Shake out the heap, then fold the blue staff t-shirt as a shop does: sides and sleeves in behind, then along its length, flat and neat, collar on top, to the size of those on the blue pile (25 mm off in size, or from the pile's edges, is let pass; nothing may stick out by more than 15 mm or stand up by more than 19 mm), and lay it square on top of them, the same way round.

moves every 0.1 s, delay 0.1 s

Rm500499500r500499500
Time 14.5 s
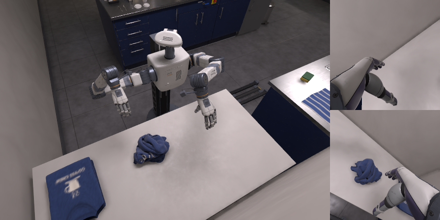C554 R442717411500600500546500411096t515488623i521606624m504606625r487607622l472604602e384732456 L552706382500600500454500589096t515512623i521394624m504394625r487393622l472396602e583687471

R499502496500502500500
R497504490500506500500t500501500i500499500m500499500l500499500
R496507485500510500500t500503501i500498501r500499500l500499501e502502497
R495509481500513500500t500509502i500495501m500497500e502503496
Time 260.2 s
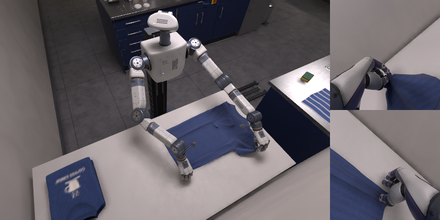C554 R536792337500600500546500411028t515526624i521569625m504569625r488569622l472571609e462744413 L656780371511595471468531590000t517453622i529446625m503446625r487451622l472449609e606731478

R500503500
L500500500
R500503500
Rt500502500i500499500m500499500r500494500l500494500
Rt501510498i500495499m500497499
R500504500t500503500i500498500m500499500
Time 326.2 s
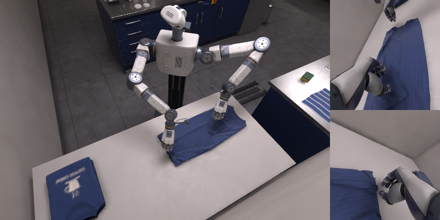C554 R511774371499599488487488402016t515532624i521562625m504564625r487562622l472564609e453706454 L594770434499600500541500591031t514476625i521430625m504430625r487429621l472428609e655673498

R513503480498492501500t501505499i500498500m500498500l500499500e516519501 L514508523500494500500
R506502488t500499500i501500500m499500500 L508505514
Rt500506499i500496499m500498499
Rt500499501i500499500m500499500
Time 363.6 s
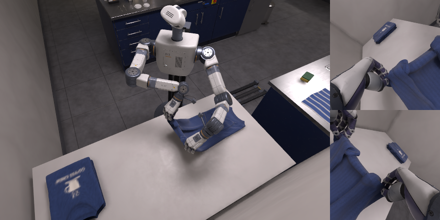C554 R513750413497600496431495428001t516543622i521559624m505559624r488556622l472558609e452697454 L539750361495600497591506542000t516458623i521444625m504445625r487449622l472447609e599734437

B491511500
B484519500
B479526500
B473532501
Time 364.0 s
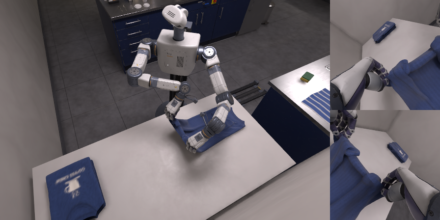C554 R517750415497600496431495428001t516543622i521559624m505559624r488556622l472558609e457697456 L543750363495600498591505542000t516458623i521444625m504445625r487449622l472447609e604734439

B468537501
B464543500
B461547500
Li499509497 B459550500
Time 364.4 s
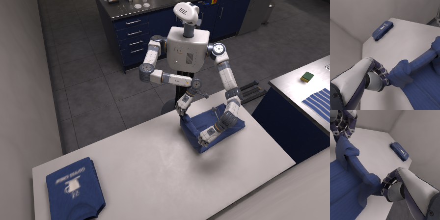C554 R533750424497600496431495427001t516543622i521559624m505559624r488556622l472558609e475697466 L560750371495600498591505542000t516458623i521444625m504445625r487449622l472447609e623734449

B457551501
B456551501
Lr500501500 B457551500
B458550500
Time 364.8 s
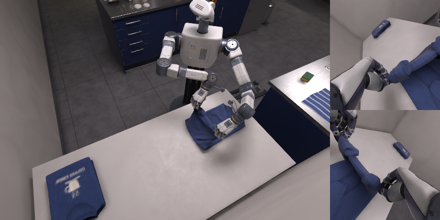C554 R563750438496600496432495427001t516543622i521559624m505559624r488556622l472558609e502697479 L590750386495600497591506542000t516458623i521444625m504445625r487449622l472447609e649734462

B461548500
B465543501
B467538500
B472533500
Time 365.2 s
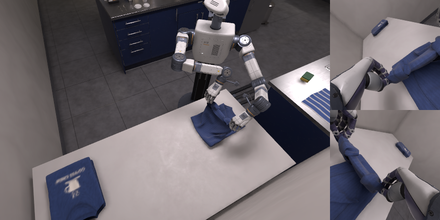C554 R588750450496600496432495427001t516543622i521559625m505559624r488556622l472558609e526697491 L615750398495600497590506542000t516458623i521444625m504445625r487450622l472447609e674734474

B479526500
B484519501
B490512500
hold
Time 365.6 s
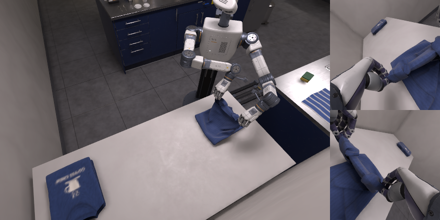C554 R602750458496600496432495427001t516543622i521559625m505559624r488556622l472558609e540697498 L629750406495600497590506542000t516458623i521444625m504445625r487450622l472447609e688734481

hold
hold
hold
hold
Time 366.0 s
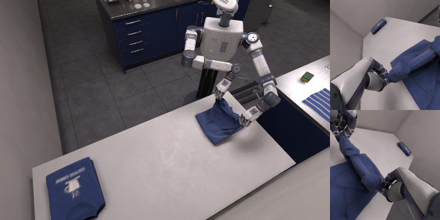C554 R602750458497600496432495427001t516543622i521559625m505559624r488556622l472558609e541697498 L629750406495600497591506542000t516458623i521444625m504445625r487450622l472447609e689734482

hold
hold
hold
hold
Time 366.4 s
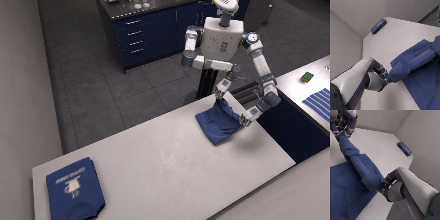C554 R603750458497600496432495427001t516543622i521559625m505559624r488556622l472558609e542697498 L630750406495600497590506542000t516458623i521444625m504445625r487450622l472447609e689734482

R503504502 L503504502
R505508505499500501500e506497499 L506508505499500501500
R507512507498500502500 L508512507499500502500
R508513507498500502500 L508513508499500503500
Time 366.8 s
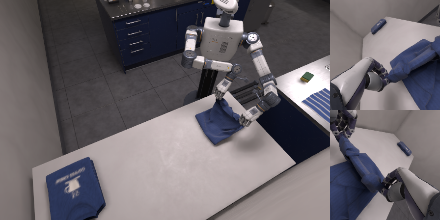C554 R604751459496600496432494427001t516543622i521559625m505559624r488556622l472558609e543697498 L630751407495600497590506542000t516458623i521444625m504445625r487450622l472447609e690735483

R509516507498500502500 L509515509
R509517508498500502500 L509517509499501503500
R509519508498500502500 L510519509499501503500
R510519508498500502500e512523499 L510520509499500503500
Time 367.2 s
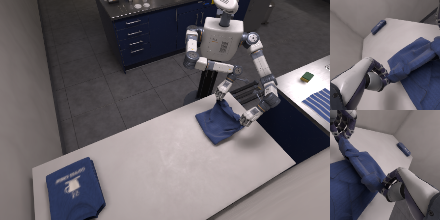C554 R607758462493600493432490428001t516543622i521559625m505559624r488556622l472558609e547699498 L634757410491600496590510542000t516458623i521444625m504445625r487450622l472447609e695740488

R510521508498501502500e512530500 L510520509499500503500
R509521508497501502500e513528501 L509521509499500503500
R508521507497500503500e512524502 L510520508499500503500
R508523507497500503500e511529504 L509523509499500503500
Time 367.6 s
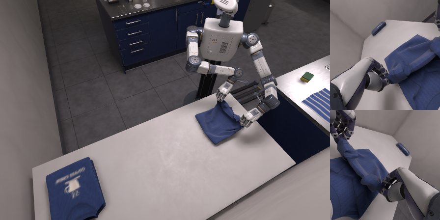C554 R611765465490599490432486428001t516543622i521559625m505559624r488556622l472558609e551709498 L638765414487599494590514541000t516458623i521444625m504445625r487450622l472447609e700746494

R508523507498500502500e510531505 L508523508499500503500
R508522506498500502500e511525505 L508522507498500503500
R507521505498500502500e511518504 L507522506499500503500
R506520505497500502500e510518505 L506520505499500503500t501488496
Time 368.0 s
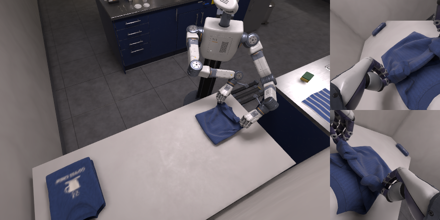C554 R614775467487598486432481429001t516543622i521559625m505559624r488556622l472558609e556720499 L641774417483598492589519541000t516458623i521444625m504445625r487450622l472447609e704751500

R504519504498500502500e507517505 L505519504499500503500
R504518502498500501500e506515505 L503518504m501504498
R503516501499500501500e505515505 L502516503499500502500l500501500
R502513501499500501500 L502513502i499510497
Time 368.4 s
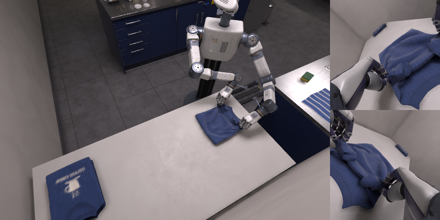C554 R616782469485597483433477430001t516543622i521559625m505559624r488556622l472558609e559726501 L643782419479597491589523541000t516458623i521443625m504445625r487450622l472447609e705754505

R501508501 L501509501
Lt501488495
Lm500505498r500501500
hold
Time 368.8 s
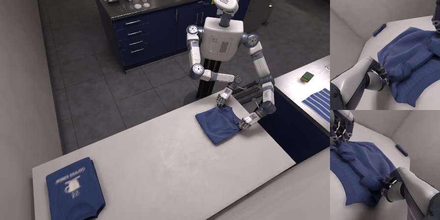C554 R616786469484597482433476430001t516543621i521559625m505559624r488556622l472558609e560730503 L643786419478597490588524540000t516458623i521444626m504445625r487450622l472448609e705756506

hold
Lt501487495
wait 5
R500500500501500499500 L501500500500500499500m500504498
R500500501502500498500t500507498e496506502 L501500499501500498500t501493498i500506498m500502499r500497500l500497500
R500501501502500498500t500503499i500496499m500499500r500501500l500501500e495508503 L501500499501500497500t500502500i500500499m500498500r500492500l500494500
